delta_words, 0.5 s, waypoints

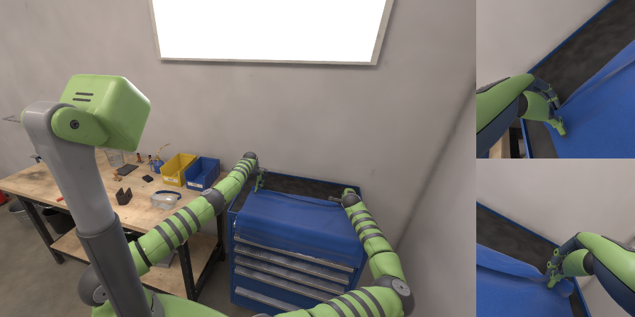R 559 773 909, 21 91 37, 44 -43 79, 0, tips 14 26 147, 26 40 142, 5 42 144. L 108 781 1061, -7 99 -11, -49 -12 -86, 38, tips 15 -14 147, 23 -67 144, 6 -67 144. Camera 1761, 0 48 88, 100 1 0

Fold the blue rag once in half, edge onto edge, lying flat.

R right 0t503532497i493488494m501489494 L right 5 up 16 away 20 tipaway 3 tipright 2 close 9t500496500i500504500m500503500
